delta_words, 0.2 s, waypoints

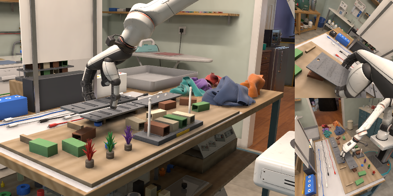R -141 263 1073, -2 100 0, -79 -2 61, 79, tips 21 16 177, 34 116 178, 9 117 178, -14 61 79, -31 59 72. Base. Camera 1233, 1 23 97, 100 -3 0

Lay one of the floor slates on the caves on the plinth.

R right 45 up 17 away 17 tipright 1 close 15t501522498i499488499m500490498r500500500l501500500 B500500500
